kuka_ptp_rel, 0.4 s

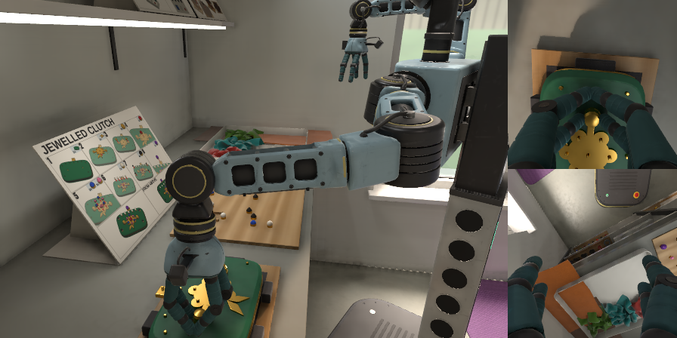R joints -1 140 24 114 -36 85 123, 365 -247 327, 0 0 -100, 0 100 0, 112, tips 19 -66 131, 19 66 131, -19 66 131, -19 -66 131. L joints 95 120 -100 81 -102 84 -5, 157 732 72, -10 14 -98, 85 53 -1, 0, tips 19 3 130, 19 -6 131, -19 -16 131, -19 15 131. Torso joints 628. Base. Camera -167 1001 476, 58 -73 -36, -78 -62 0

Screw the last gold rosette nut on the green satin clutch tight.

L: PTP_REL {A1 -0.94, A2 0.43, A3 0.34, A4 0.50, A5 0.73, A6 -1.57, A7 -7.26}
